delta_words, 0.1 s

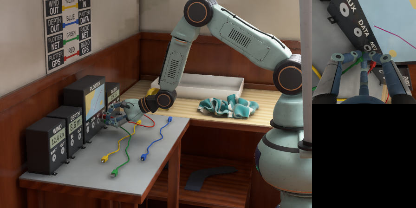R -172 608 1809, -87 44 22, 0 -44 90, 7, tips 0 -15 145, 4 2 141, -13 8 145. Base. Camera 1487, 1 29 96, 100 -2 0

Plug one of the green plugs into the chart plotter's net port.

R right 0 close 7t500513493i493495495m515488490 B500500500
